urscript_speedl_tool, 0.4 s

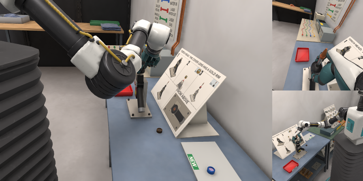R 39 303 852, -35 93 10, 30 1 95, 43, tips 15 18 124, 24 76 126, 7 76 125, -10 41 63, -22 39 58. Base. Camera 507, 3 43 90, 100 -6 0

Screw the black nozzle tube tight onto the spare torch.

speedl(in_tool([-0.001, 0.009, 0.000, 0.62, -0.01, -1.56]), a=5)
rq_move(142)
set_thumb([0.000, 0.000, 0.000])
set_index([0.000, 0.000, 0.000])
set_middle([0.000, 0.000, 0.000])
set_ring([0.000, -0.003, 0.002])
set_little([0.002, 0.000, 0.003])
set_base([0.000, 0.000, 0.000])
